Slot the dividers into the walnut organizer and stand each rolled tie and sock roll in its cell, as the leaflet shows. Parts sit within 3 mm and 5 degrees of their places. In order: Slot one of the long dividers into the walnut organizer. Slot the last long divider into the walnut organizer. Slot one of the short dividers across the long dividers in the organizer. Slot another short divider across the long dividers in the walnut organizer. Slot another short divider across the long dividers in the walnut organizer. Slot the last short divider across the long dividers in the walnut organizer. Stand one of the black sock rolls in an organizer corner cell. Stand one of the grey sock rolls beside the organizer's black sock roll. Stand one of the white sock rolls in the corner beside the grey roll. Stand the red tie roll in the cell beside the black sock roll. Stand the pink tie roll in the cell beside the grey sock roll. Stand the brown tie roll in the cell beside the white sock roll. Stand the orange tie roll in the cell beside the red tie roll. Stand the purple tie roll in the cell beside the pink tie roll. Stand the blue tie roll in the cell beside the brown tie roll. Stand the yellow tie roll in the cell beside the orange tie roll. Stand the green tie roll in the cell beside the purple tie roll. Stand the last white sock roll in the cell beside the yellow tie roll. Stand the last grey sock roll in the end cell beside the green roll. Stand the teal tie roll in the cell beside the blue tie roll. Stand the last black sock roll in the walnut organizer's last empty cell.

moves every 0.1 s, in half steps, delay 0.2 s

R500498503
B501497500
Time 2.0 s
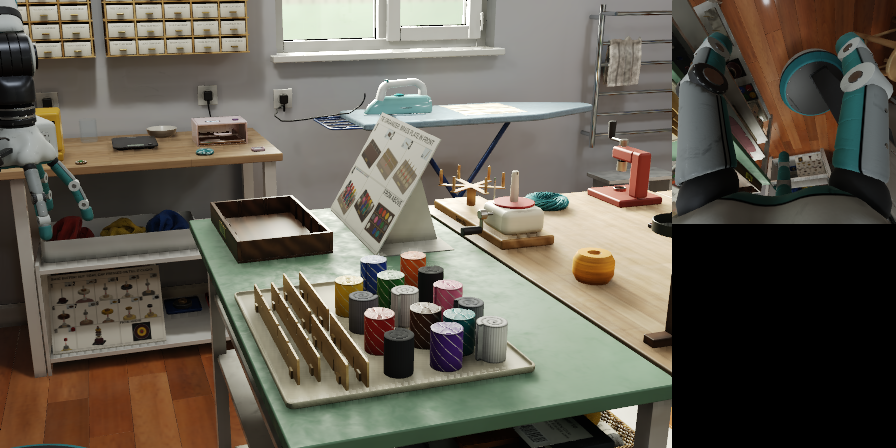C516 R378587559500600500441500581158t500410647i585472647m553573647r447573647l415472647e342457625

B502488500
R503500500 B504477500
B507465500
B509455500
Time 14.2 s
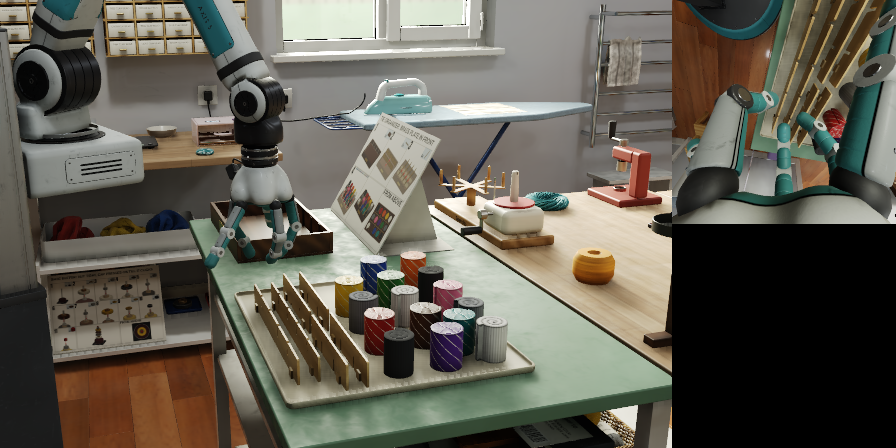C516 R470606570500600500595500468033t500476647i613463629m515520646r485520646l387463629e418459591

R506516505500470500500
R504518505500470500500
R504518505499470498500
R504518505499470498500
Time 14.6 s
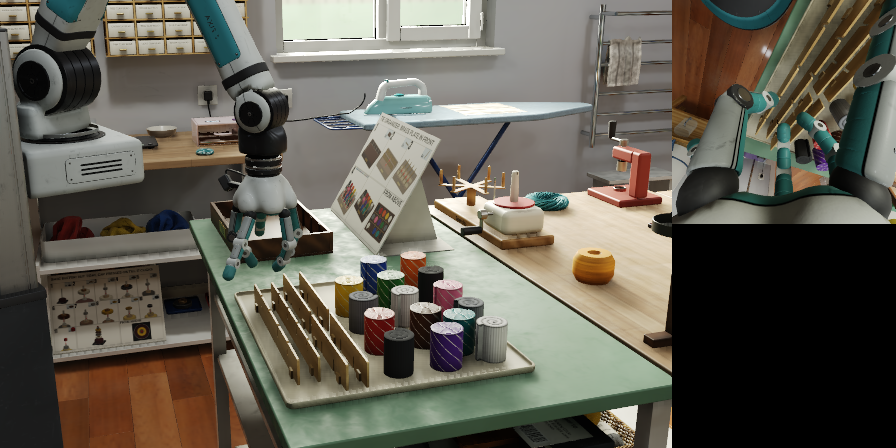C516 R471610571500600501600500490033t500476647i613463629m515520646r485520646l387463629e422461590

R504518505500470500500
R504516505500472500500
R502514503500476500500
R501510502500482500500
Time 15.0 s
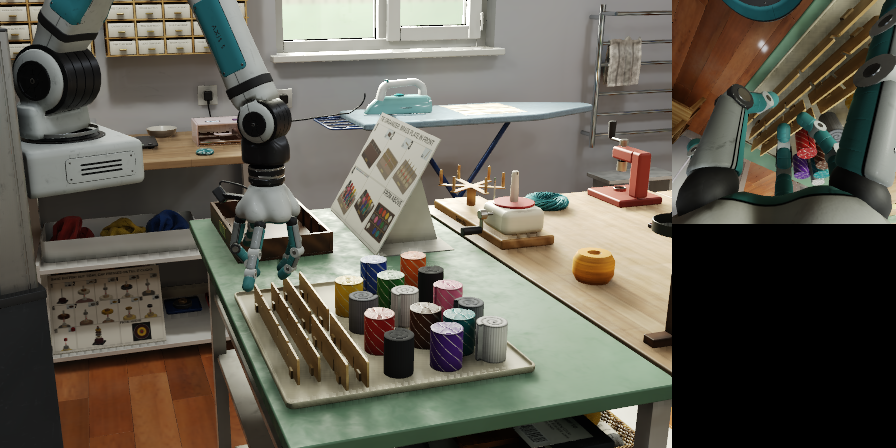C516 R473615572500600500599500513033t500476647i613463629m515520646r485520646l387463629e425464590

R501506502500486500500
R500504503
hold
hold
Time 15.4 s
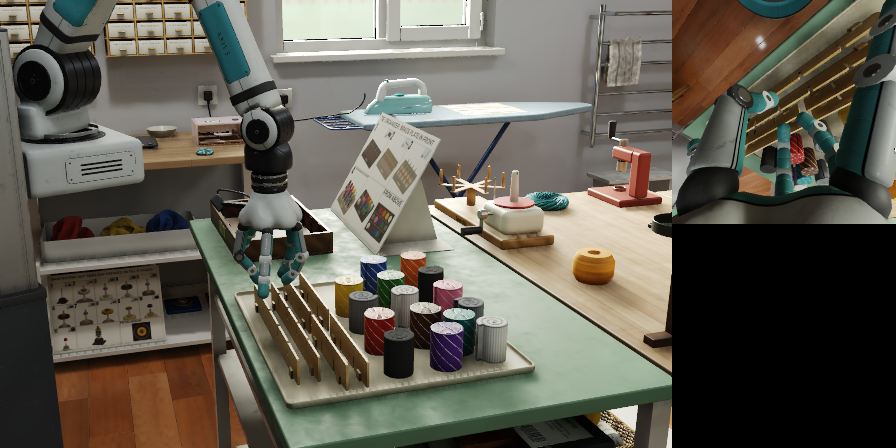C516 R473617572500600500596500528033t500476647i613463629m515520646r485520646l387463629e428465589

hold
R499508498t500504500m498498500r502498500
R499518498t500505500m497497500r503497500
R500530500m497497500r503497500
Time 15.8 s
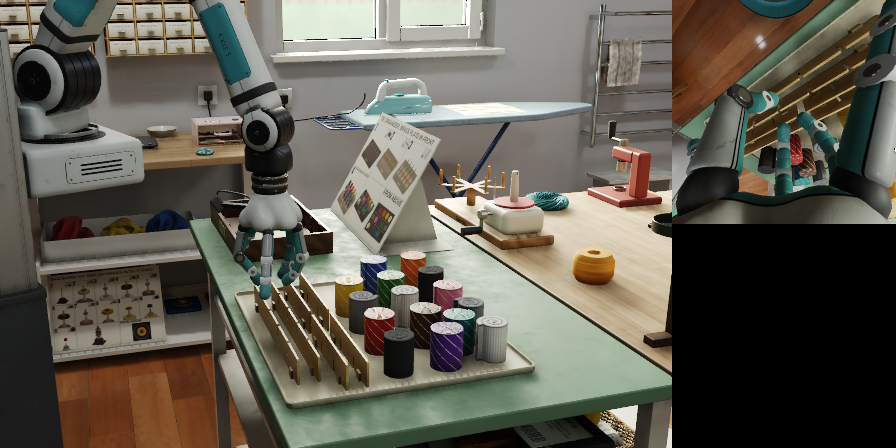C516 R473618572500600500596500529033t500476647i613463629m515520646r485520646l387463629e428465589

R500538500t500503499m499498499r501498499
R500540500t500509495i498501502m495493496r505493496l502501502
R500536500t500501500i499500500m501500500r499500500l501500500
R500528500t500504499i499500501m498497499r502497499l501500501
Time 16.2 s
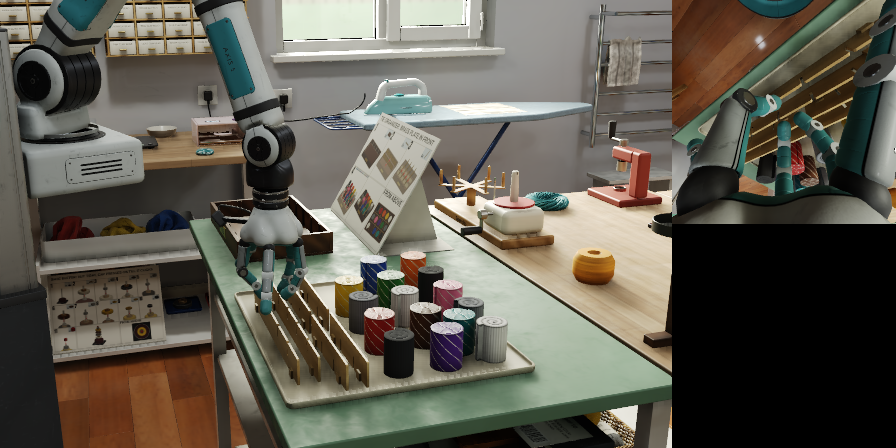C516 R473625572500600500596500529023t500482646i613463629m512516646r488516646l387463629e433469587

R500520500t500507496i496501503m496495497r504495497l504501503
R497510500t500511494i494502505m494492495r506492495l506502505
Rt500493503i502500498m502503502r498503502l498500498
hold
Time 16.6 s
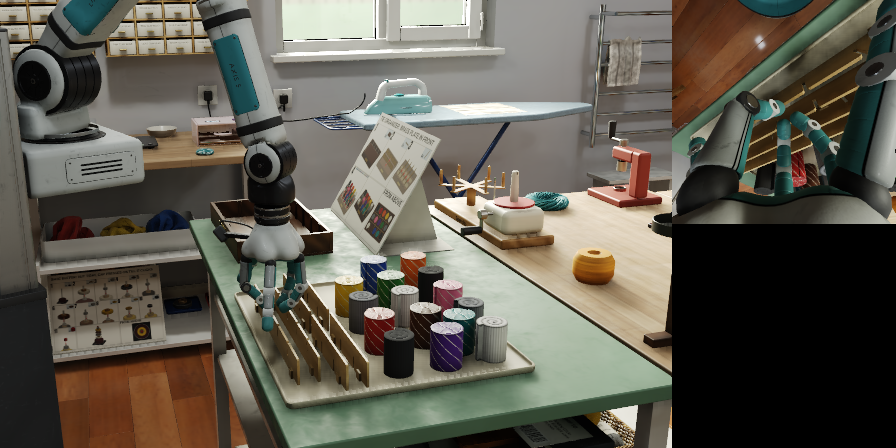C516 R474631572500600500596500529010t500490642i610464632m508511643r492511643l390464632e437474586

Rm504506504r496506504
hold
R498500501
R498504501499502498500
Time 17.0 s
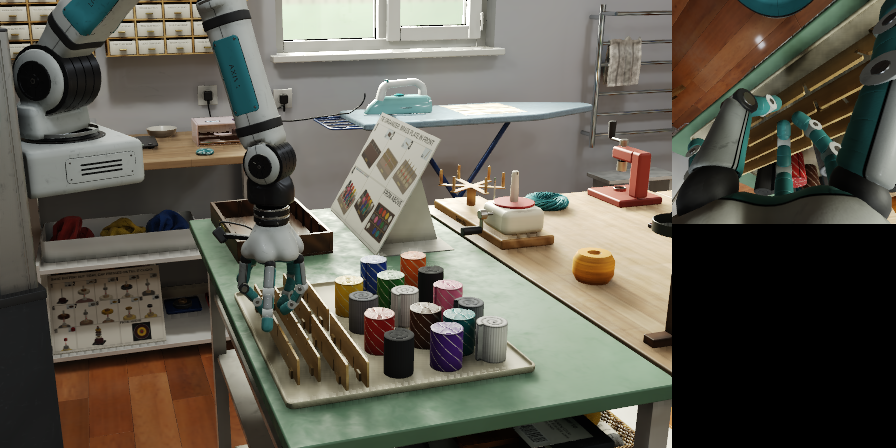C516 R474631572500600500596500528022t500481646i612464629m511515646r489515646l388464629e437474585

R497508500
R497510500
R499510498
R500510500
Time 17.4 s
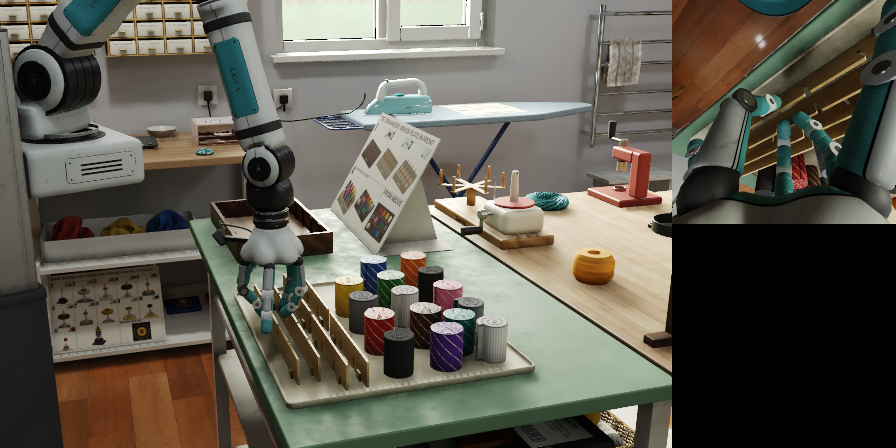C516 R473633572500600500596500528023t500481646i613464629m511515646r489515646l387464629e438475585

R498510501
R498510501
R497510500
R499510498
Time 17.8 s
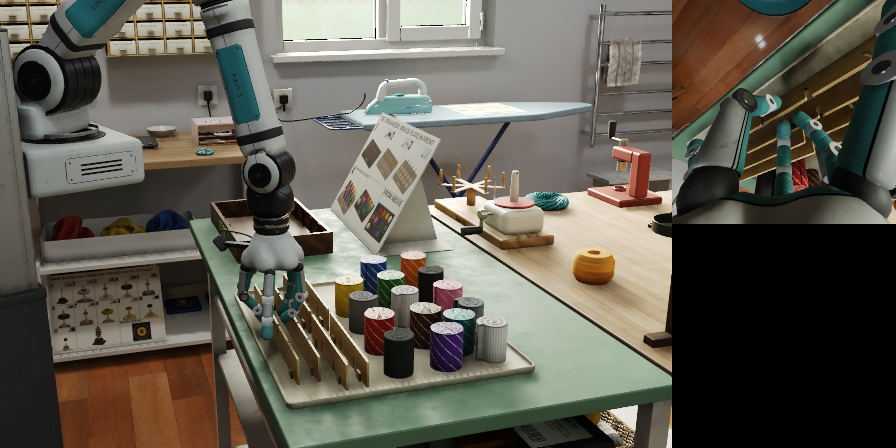C516 R474635572500600500596500528023t500481646i613464629m511515646r489515646l387464629e440477585

R500510500
R498510501
R498508501
R500496500
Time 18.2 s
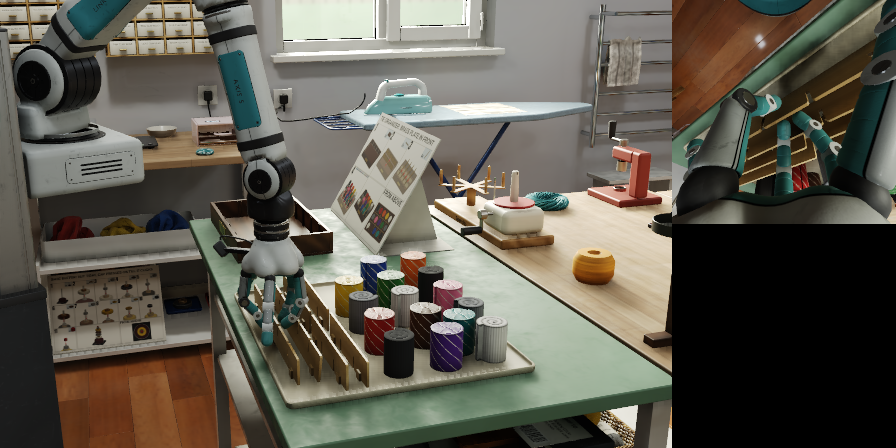C516 R474637572500600500596500528022t500481646i613464629m511515646r489515646l387464629e441479584

Rm500502501
hold
hold
hold
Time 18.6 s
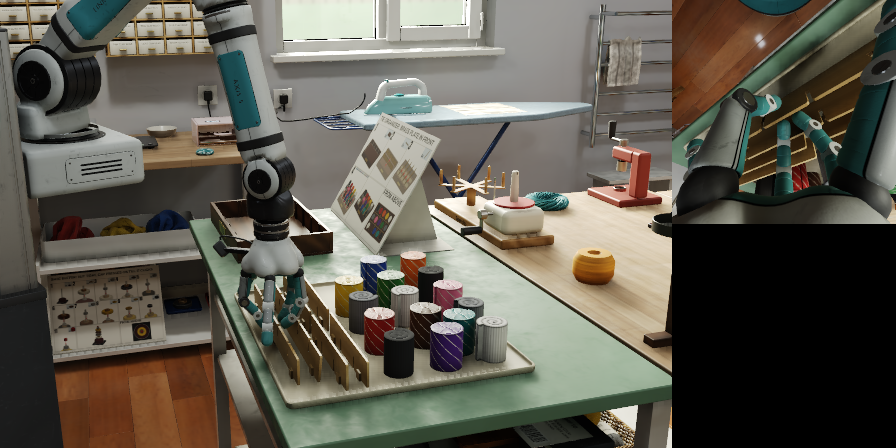C516 R474637572501600500596500528022t500481646i613464629m511515646r489515646l387464629e441479584

hold
Rt500503500m498498500r502498500
Rt500505500m497496500r503497500
Rt500505500r503497500
Rt500502499m499498499r501498499
Rt500508495i497501503m495494496r505494496l503501503
Rt500499500i500499500m501500500r499500500l500499500
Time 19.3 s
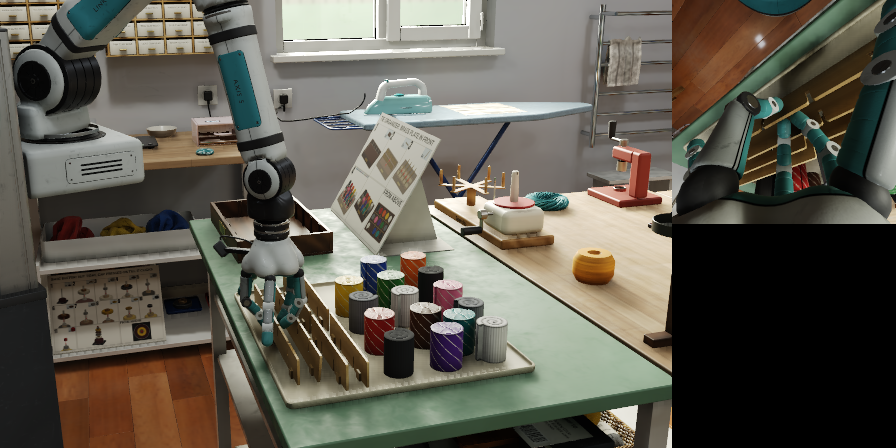C516 R474637572500600500596500528015t500485647i613464629m509512647r491513646l387464629e441479584

Rt500504499i498500502m498497499r502497499l502500502
Rt500508496i494502505m495493496r505494496l506502505
Rt500514491i494502505m492489492r508490492l506502505
R497500500t500510494i494502505m494492494r506493495l506502505
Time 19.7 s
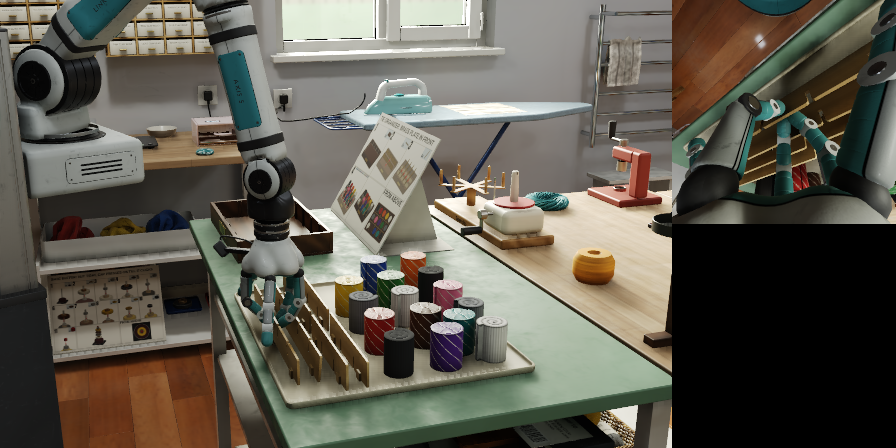C516 R474637572500600500596500528009t500488645i612463630m508510645r492510645l388463630e441479584

R497502500501500502500t500506496i494502505m495495496r504495497l506502505
R497502500t500505498i494502505r504496498l506502505
Rt500504498i494502504m496496498l506502504
R497502500i494502504m497497498r503497498l506502504
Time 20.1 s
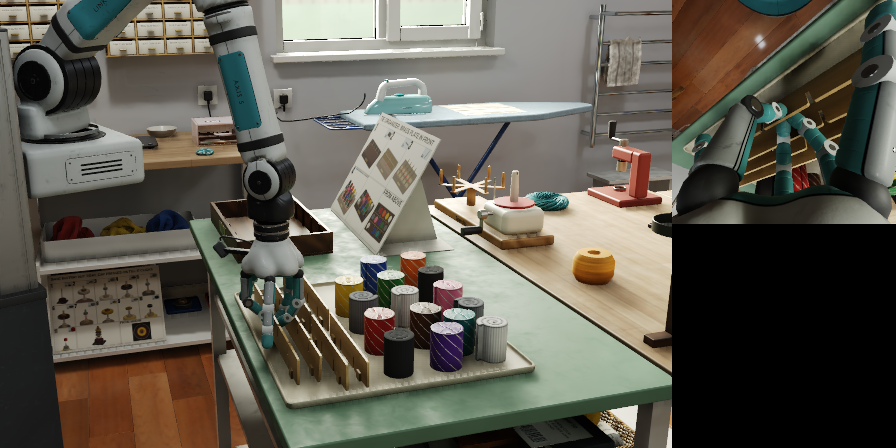C516 R474638572500600500596500528003t500492643i605466636m506507644r494508644l395466636e442479584

Rt500509494i497501502m494493494r506493494l503501502
Rt500514491i496501502m491489491r509489491l504501502
Ri497501502m491489491l503501502
Ri497501502l503501502
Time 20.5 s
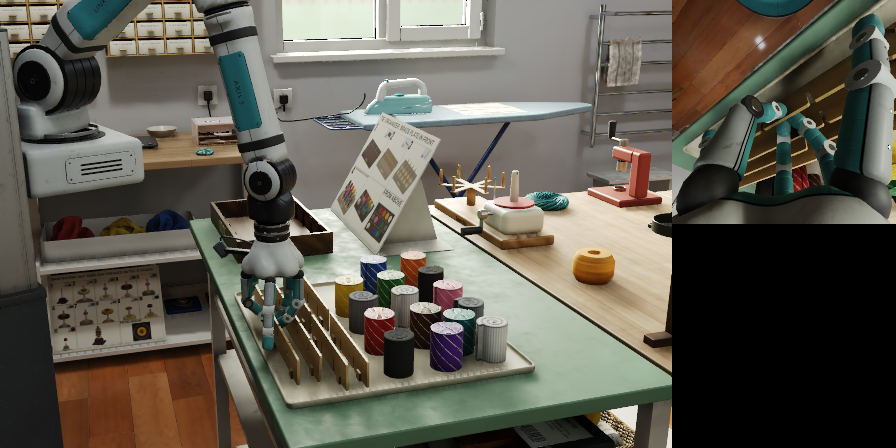C516 R474638572500600500596500528003t500492643i598468641m506507644r494508644l402468641e442479584

Ri497501502l503501502
Ri498501501l502501501
hold
hold
R498494501
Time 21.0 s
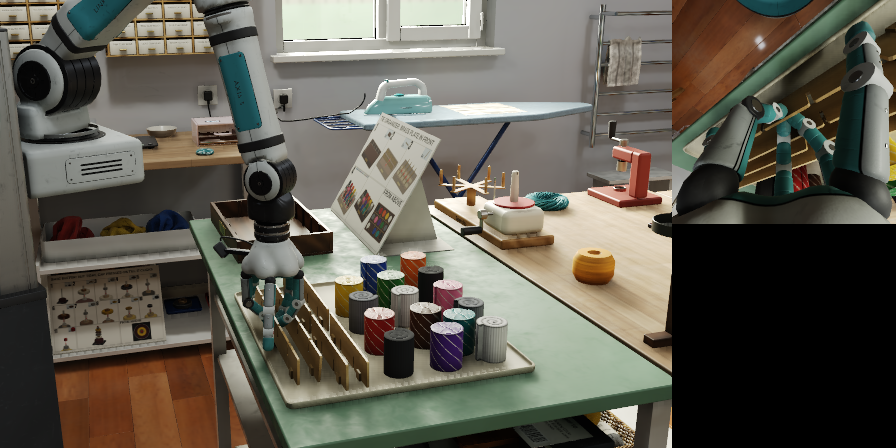C516 R474638572500600500596500528002t500493643i593470644m506507644r494507644l407470644e442479584

R498488501i499500500l501500500
R498486501
R498486501i498501501m491488491r509489491l502501501
R500484500i497501501l503501501
R500484500
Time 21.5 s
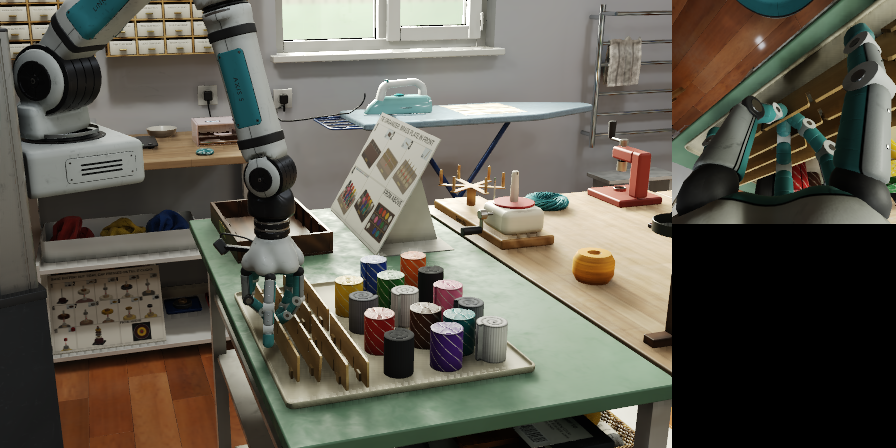C516 R473636572500600500596500528002t500493643i592470644m506507644r494508644l408470644e441478584

R497484500
R497482500
R497472502
R496460505
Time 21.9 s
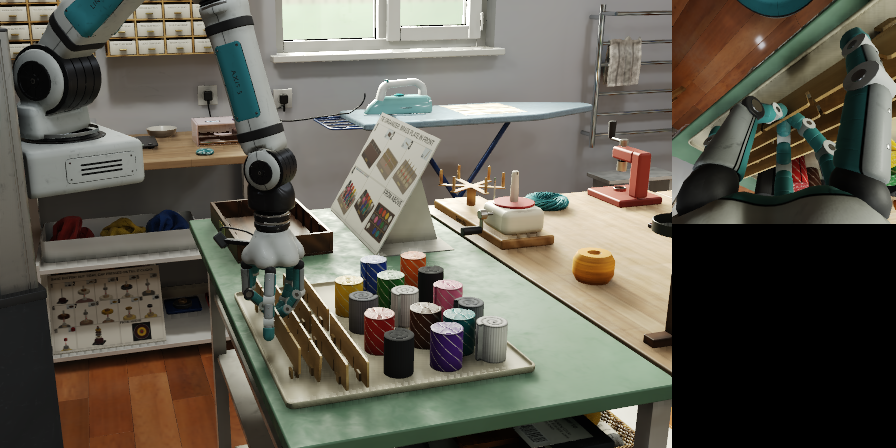C516 R474633572500600500596500528002t500493643i589471645m506507644r494508644l411471645e439476585

R494448512
R494442519
R493450527
R493464537
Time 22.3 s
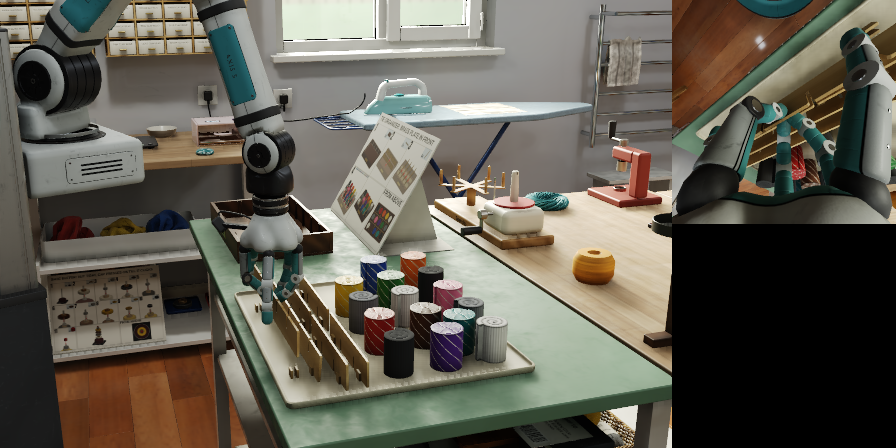C516 R473625573500600500596500528002t500493643i589471645m506507644r494508644l411471645e433470588

R493474552
R494478564
R494480573
R494480581
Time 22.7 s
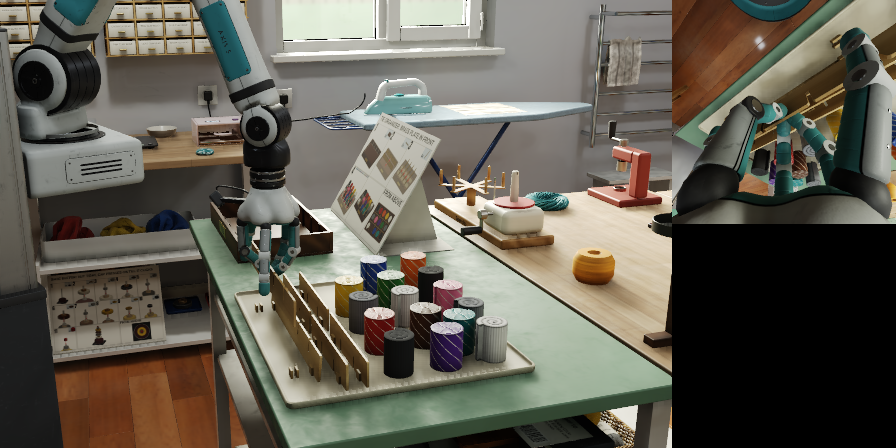C516 R472617581500600500596500528002t500493643i589471645m506507644r494507644l411471645e427464594

R495484585502498499500
R498488586
R496492584
R499494580
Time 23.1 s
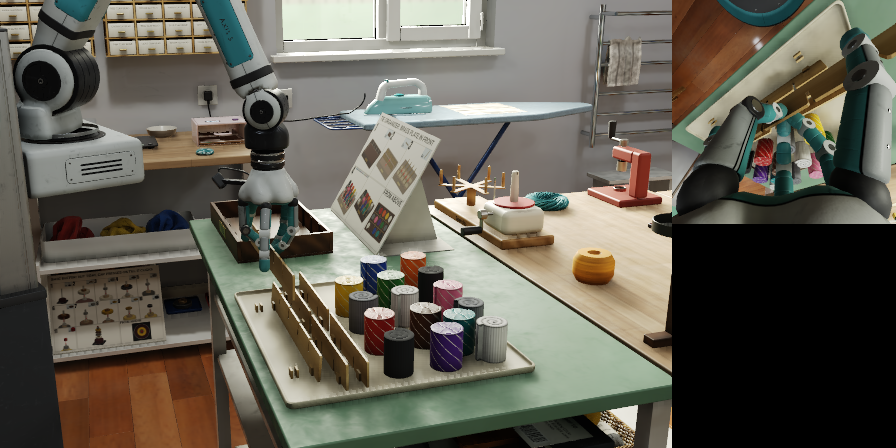C516 R471613598500600500596500528002t500493643i589471645m506507644r494507644l411471645e423460603

R498496576r510488490
R500498572
R502498570
R502498570501498502500
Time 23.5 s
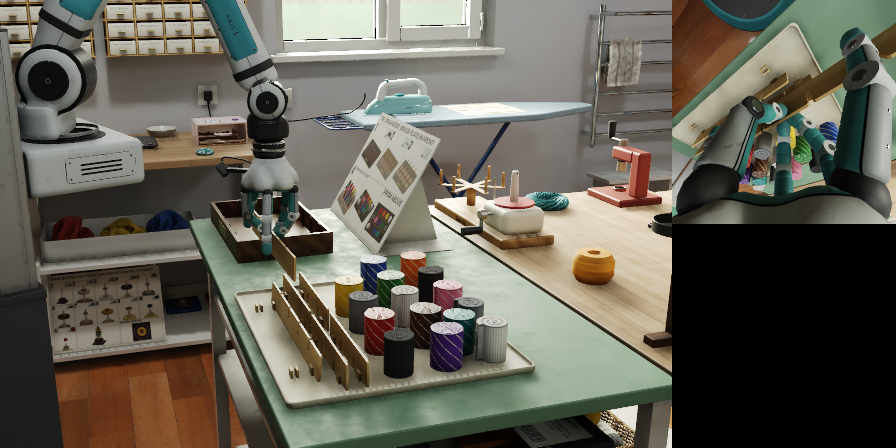C516 R470612616500600500596500528002t500493643i589471645m506507644r494507644l411471645e422459611

R503498572
R503498572
R503498572
R503498569
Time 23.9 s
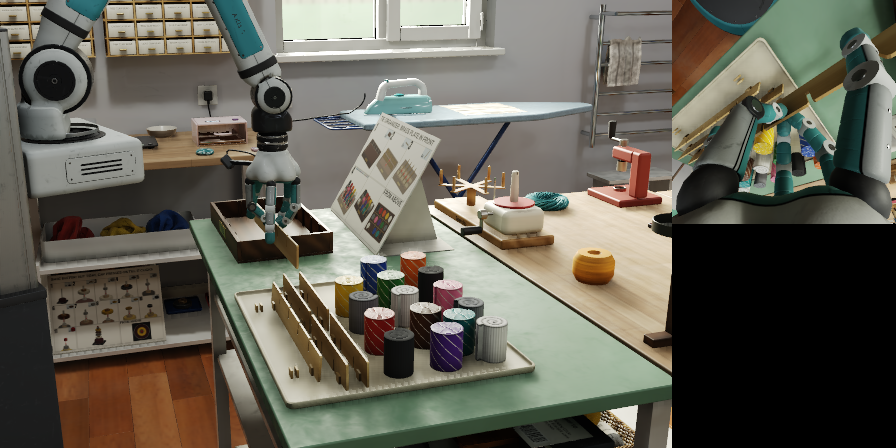C516 R470612632500600499596501529002t500493643i589471645m506507644r494507644l411471645e422460619

R506498570502498499500
R507498571
R504498571
R506498570
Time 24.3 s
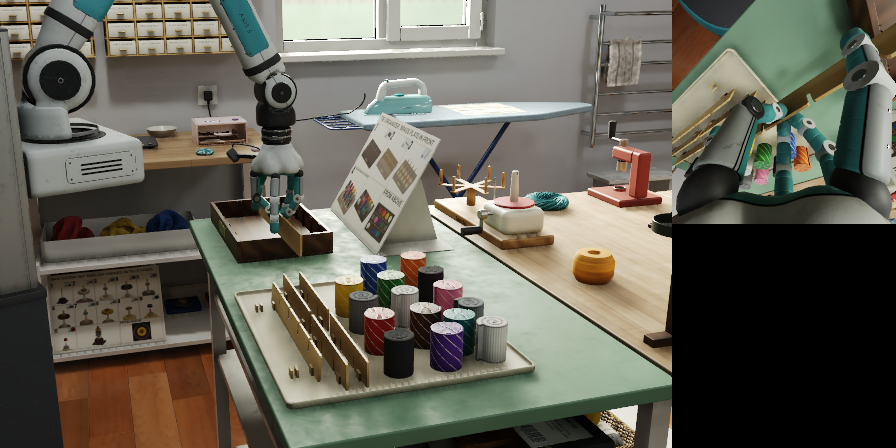C516 R472612648500600500596500530002t500493643i589471645m506507644r494507644l411471645e422462626

R509498570
R509500570t500512492m490489490
R509498570
R510498572
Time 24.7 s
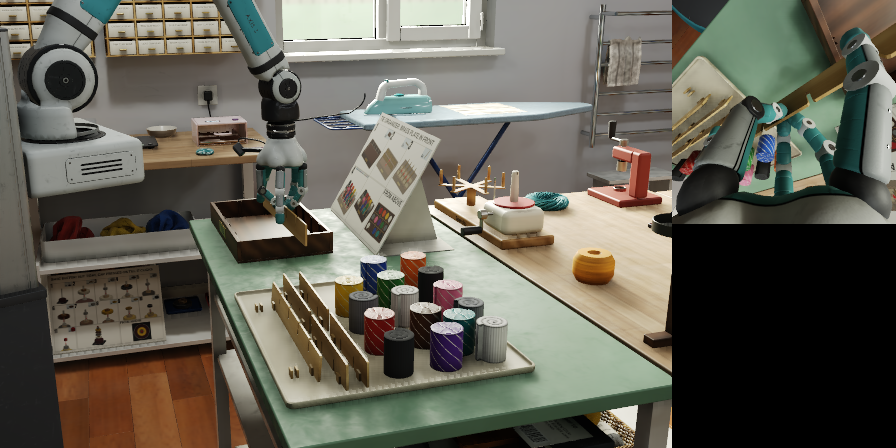C516 R473612664500600500595500530002t500493643i589471645m506507644r494507644l411471645e423465634

R511498573
R512498571500498500500
R511498563
R511496556
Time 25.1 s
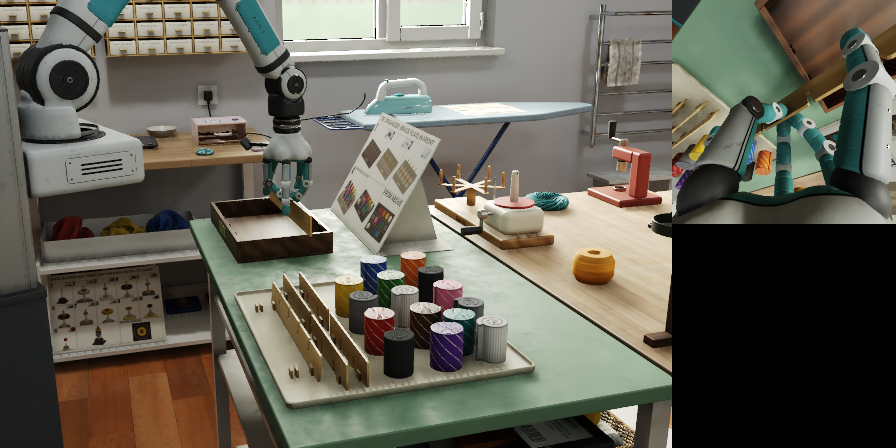C516 R475612680500600500595500530001t500493643i589471645m506507644r494507644l411471645e424469642

R510498545
R507498530
R503498515
hold
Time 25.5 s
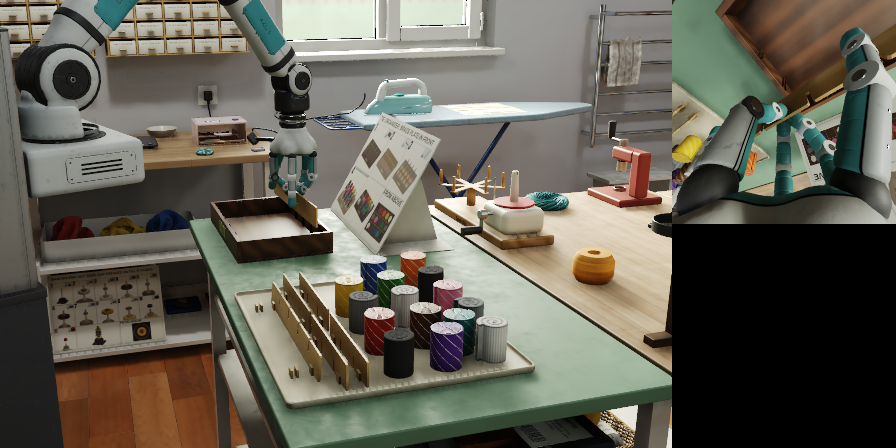C516 R477612693500600499595500531001t500493643i589471645m506507644r494507644l411471645e425473648

hold
hold
hold
hold
R501498494
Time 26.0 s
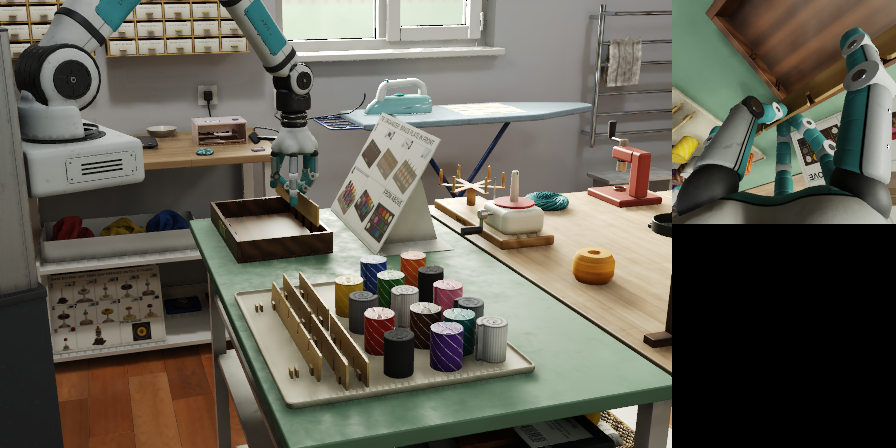C516 R478612695500600499595500531001t500493643i589471645m506507644r494507644l411471645e426474649

hold
hold
hold
R495498511
R490500527
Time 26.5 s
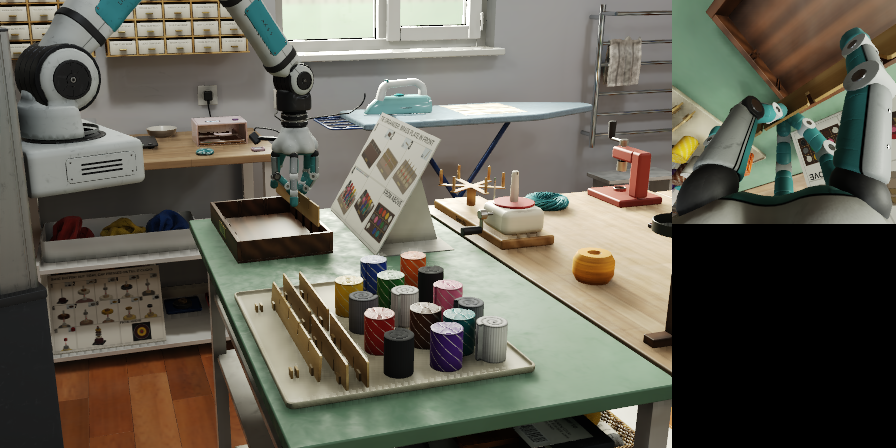C516 R478612695500600500595500531001t500493643i589471645m506507644r494507644l411471645e426474649

R486504542
R483508554
R482510560502500499500
R481514558
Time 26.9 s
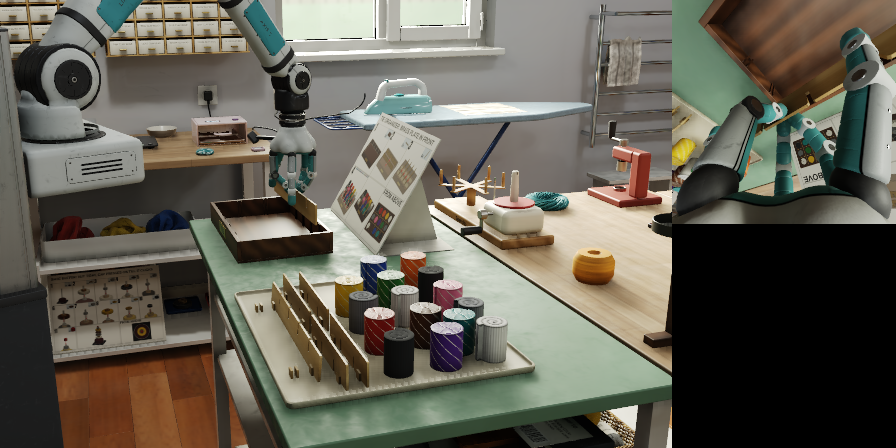C516 R476612700500600499595500531001t500493643i589471645m506507644r494507644l411471645e425476652

R483514554
R484516553
R483518554
R484520553
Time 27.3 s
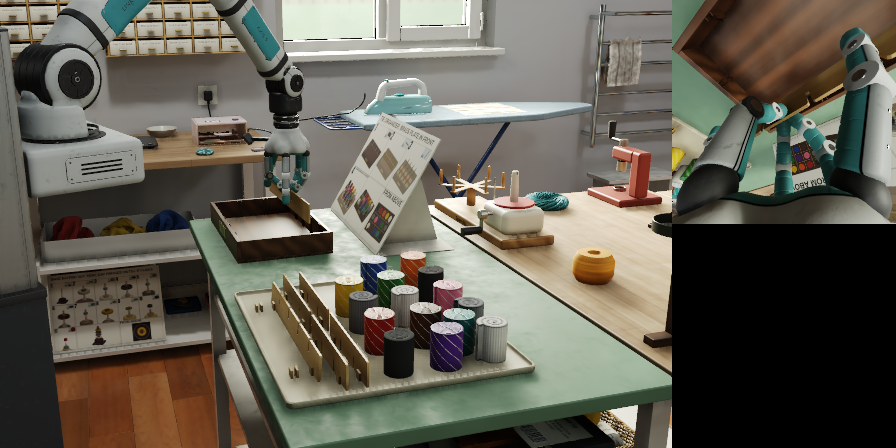C516 R472615713500600499595500531001t500493643i589471645m506507644r494507644l411471645e424481659

R485520548
R488520541503500500500
R491516531t501511493r510488489
R492512520
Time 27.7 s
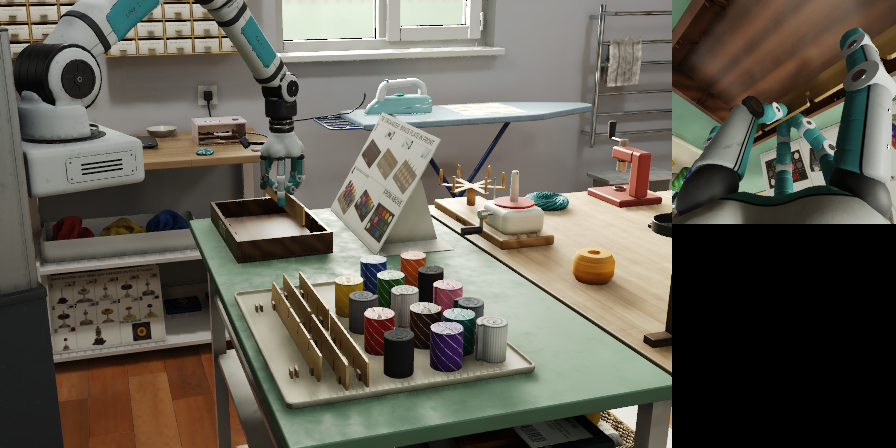C516 R469620725500600499595500531001t500493643i589471645m506507644r494507644l411471645e423487666

R494506509
hold
hold
hold
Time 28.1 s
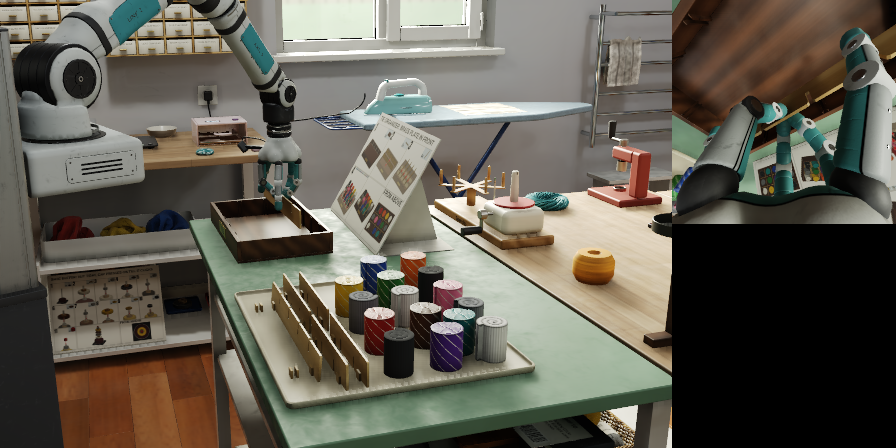C516 R467623731500600500595500531001t500492643i589471645m506507644r494507643l411471645e423491669

R499500498
R498502501502502499500
R498506501
R500508500500502497500
R500506500502502496500
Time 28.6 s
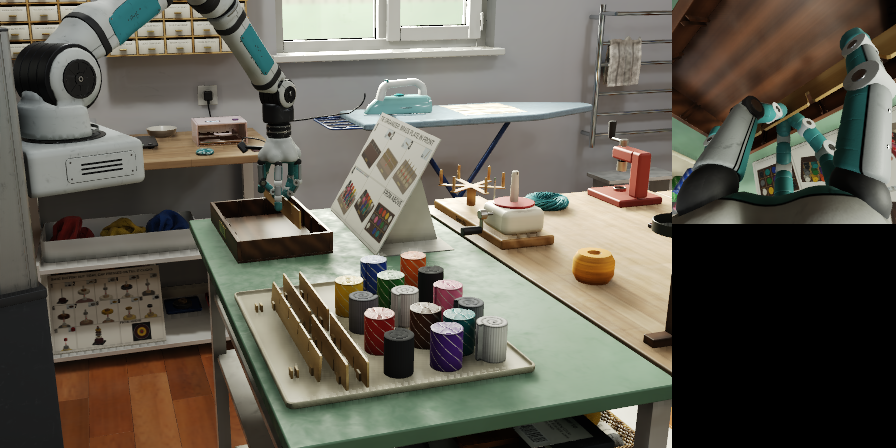C516 R467624731500600501595499530001t500492644i589471645m506507644r494507643l411471645e423491669

R499504498
hold
hold
hold
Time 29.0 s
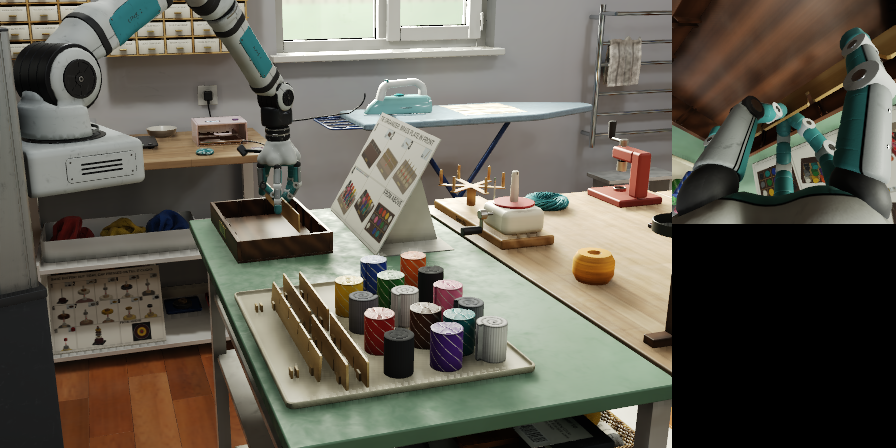C516 R467626732502600502596497529001t500492644i589471645m506507644r494507643l411471645e423492670

R500500497
R500502497
R500504497
R499504498
R499504498
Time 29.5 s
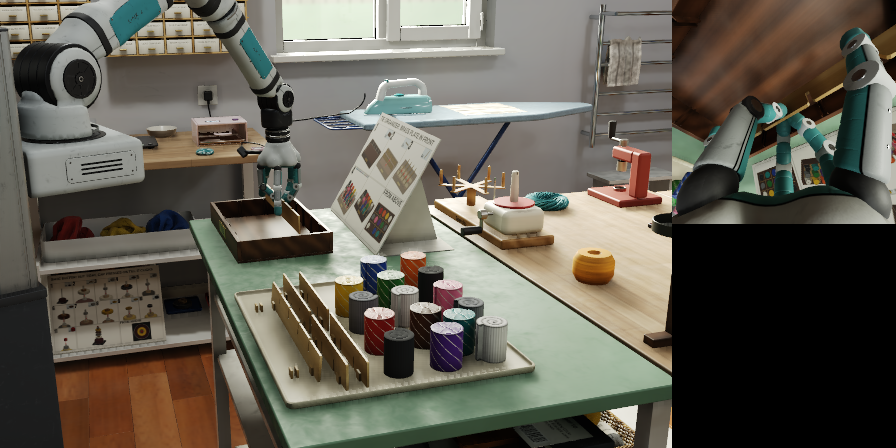C516 R467627732502600502596497529001t500492644i589471645m506507644r494507643l411471645e423493670

R499504498
R500504497
R500506497
R500506497
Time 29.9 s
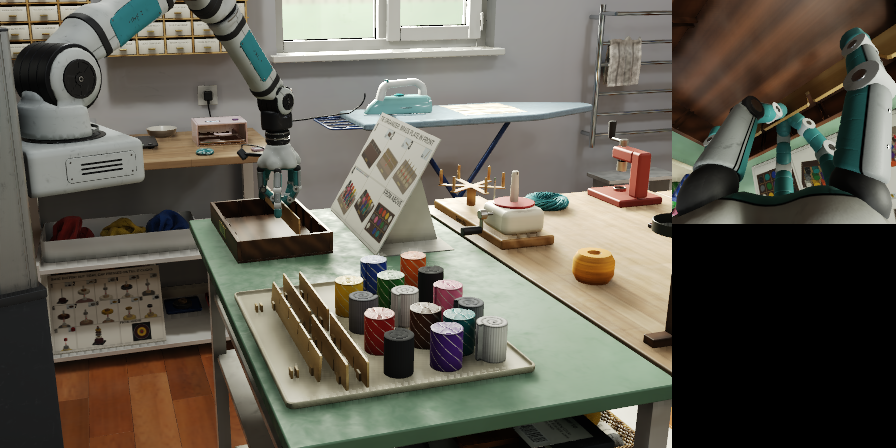C516 R467628732502600502596497529001t500492644i589471645m506507644r494507643l411471645e423494671

R500504497
R499502498
hold
hold
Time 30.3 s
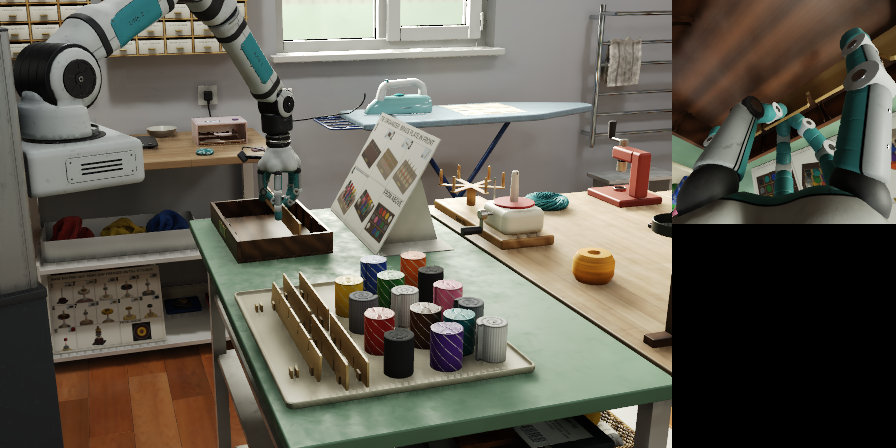C516 R467630732502600502596497529001t500492644i589471645m506507644r494507643l411471645e424495671

Rt501512492m491489491
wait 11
R499498496
hold
R499498496
R499498496497500500500
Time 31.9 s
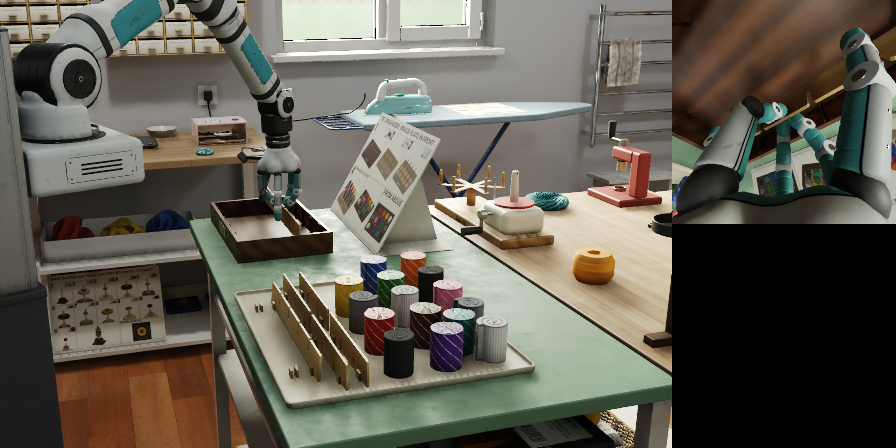C516 R467630731502600502596497529001t500492643i589471645m506507644r494507643l411471645e424495671

hold
R499498498497500500500
R499498498496500498500
hold
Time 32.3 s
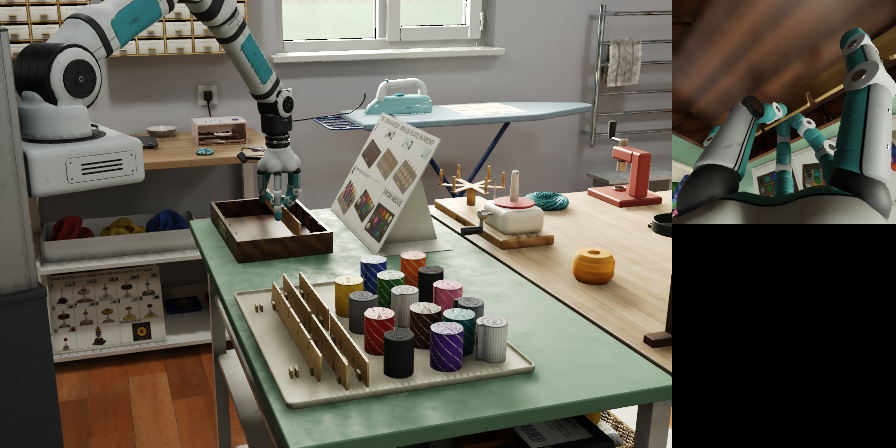C516 R467630731503600501596497529001t500492643i589471645m506507644r494507643l411471645e424495671

R499496498497500500500
R499496498497500500500
hold
hold
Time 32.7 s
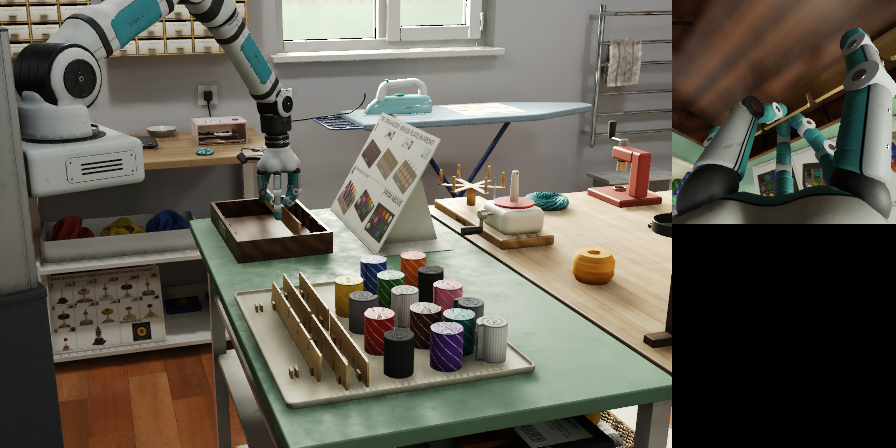C516 R467630731503600498596497529001t500492643i589471645m506507644r494507643l411471645e423496672

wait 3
R500500497
R500502497t501512492m491490492r511487489
R500506497t501512492
R499506496t501512492
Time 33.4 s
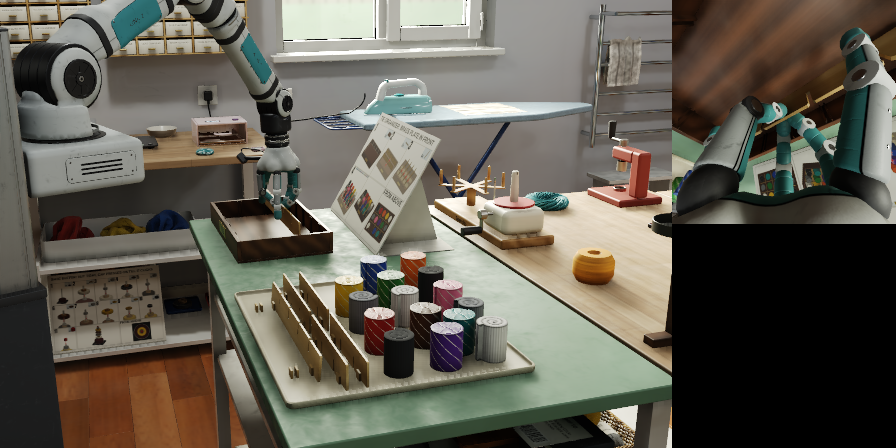C516 R467630731504600497596497529001t500492643i589471645m506507644r494507643l411471645e423496672

R499506496t501512492
R499508496t501512492m490489491
R499508496t501512492
R500496497t501512492
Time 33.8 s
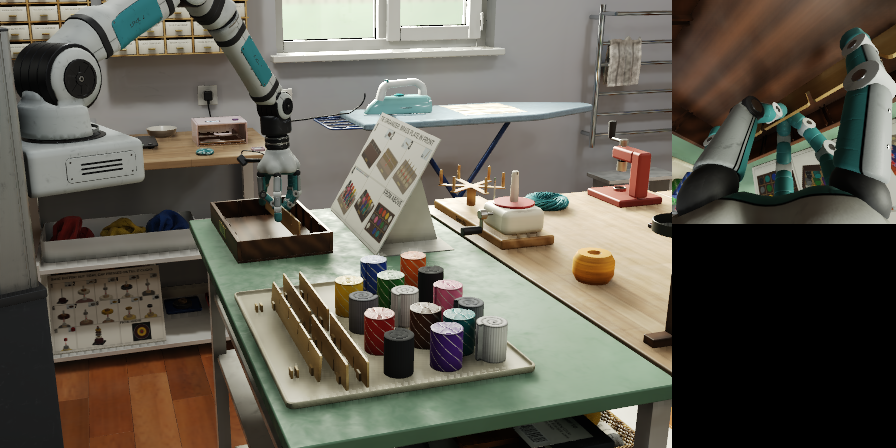C516 R467632732504600498596497529001t500492644i589471645m506507644r495507643l411471645e424497673

R499492496t501512492
Rt501512492
Rt502513492
Rt502513492
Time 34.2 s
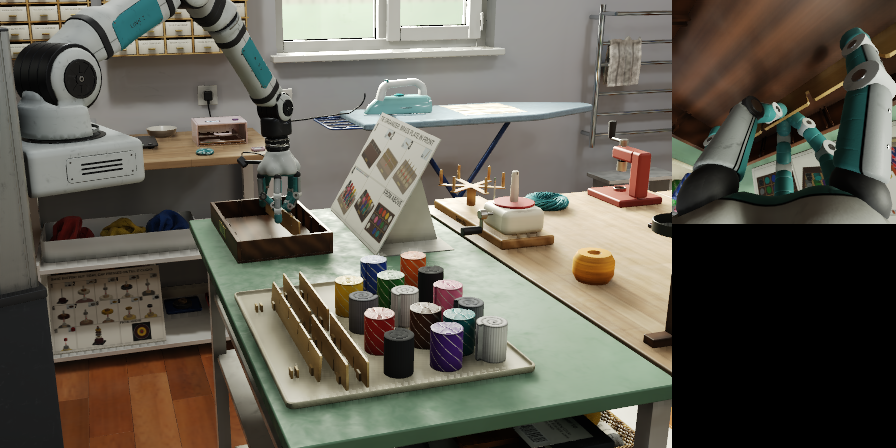C516 R467632732504600497596497529001t500492644i589471645m506507644r495507644l411471645e424498673

Rt502513492
Rt502513492
Rt502513491
Rt502513491
Rt502513491
Rt502513491
Rt502513491r510486488
R499494496t502513491
Rt502513491
R499490496503500500500t502513491
R500488497504500502500t502513491
R500488497504500502500t502513491
R500490497504500502500t502513491
